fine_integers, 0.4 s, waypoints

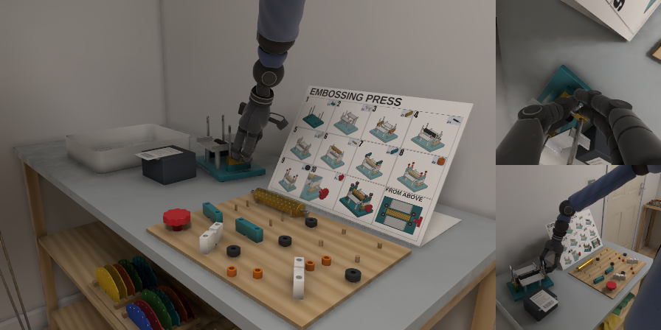R 787 -79 70, 5 42 -91, -87 -43 -25, 0, tips 0 -12 176, 15 2 175, -15 12 179. Base. Camera 107 -975 389, 58 76 -29, 79 -61 0
78717,-7931,6998,-23570,13858,2400,0,0,-1190,17615,1517,156,17469,-1517,1186,17904,0,0,0

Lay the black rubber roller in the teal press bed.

78716,-7904,7017,-23550,13862,2404,1087,0,-1914,17603,1517,1292,17603,-1517,1829,17810,0,1,0
